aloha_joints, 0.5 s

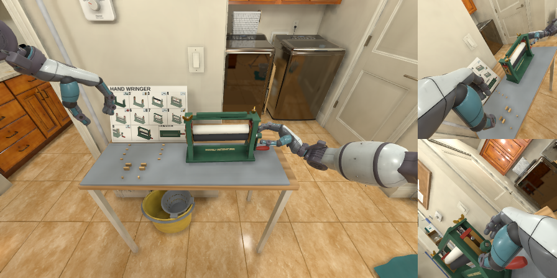R joints 104 58 -114 77 52 48 109, 820 -300 128, 10 99 -6, 97 -8 22, 52, tips 21 22 153, 34 94 154, 9 94 154. L joints 139 69 -100 111 95 -60 11, 697 300 336, 0 0 -100, -84 54 -1, 50, tips 21 -23 153, 34 -93 155, 9 -93 155. Torso joints 444. Base. Head -4 38. Camera 219 -7 592, 79 -6 -62, -8 -100 0
[2.419, 1.208, -1.745, 1.939, 1.650, -1.053, 0.185, 0.42, 0.021, -0.023, 0.153, 0.034, -0.093, 0.155, 0.009, -0.093, 0.155, 1.819, 1.017, -1.996, 1.348, 0.908, 0.844, 1.896, 0.44, 0.021, 0.022, 0.153, 0.034, 0.094, 0.154, 0.009, 0.094, 0.154, 0.444, 0.000, 0.000, 0.000, -0.077, 0.664]

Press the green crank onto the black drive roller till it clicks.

[2.422, 1.208, -1.744, 1.939, 1.651, -1.054, 0.185, 0.42, 0.021, -0.023, 0.153, 0.034, -0.094, 0.155, 0.009, -0.094, 0.155, 1.849, 1.025, -2.046, 1.313, 0.903, 0.892, 1.928, 0.43, 0.021, 0.022, 0.153, 0.034, 0.094, 0.154, 0.009, 0.094, 0.154, 0.443, 0.000, 0.000, 0.000, -0.076, 0.664]
